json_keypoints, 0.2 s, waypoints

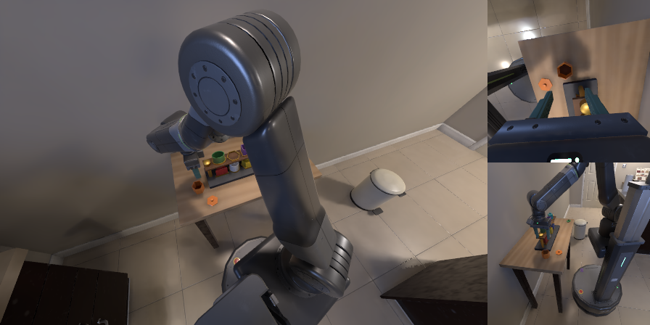R -59 491 971, 1 0 -100, 31 95 0, 62. Base. Head 54 52. Camera -128 63 1519, 36 50 -79, 81 -58 0
{"arm": {"points": [-59.9, 490.8, 1090.9, -71.9, 451.6, 970.9, -46.1, 529.5, 970.9]}, "base": [0.0, 0.0, 0.000], "head": [0.950, 0.915]}

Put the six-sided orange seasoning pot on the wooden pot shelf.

{"arm": {"points": [-82.0, 488.9, 1039.1, -94.6, 449.7, 919.2, -68.8, 527.6, 919.1]}}
